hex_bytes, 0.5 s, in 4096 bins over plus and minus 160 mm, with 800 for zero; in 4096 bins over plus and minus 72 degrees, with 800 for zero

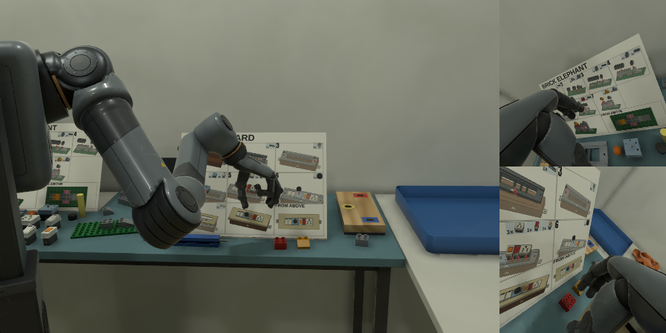R 10 398 1086, -1 100 1, 97 1 25, 47, tips 17 15 123, 26 79 125, 6 78 125, -13 40 67. L -654 242 1280, 0 100 0, 38 0 -93, 96, tips 17 13 122, 29 -106 123, 6 -107 125, -18 -107 121. Base. Camera 1286, -1 27 96, 100 3 0

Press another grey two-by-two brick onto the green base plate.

723A1378C800800800838800800800800800800800800800800800800800800800800800800000800800800800800800800800800800800800800800800
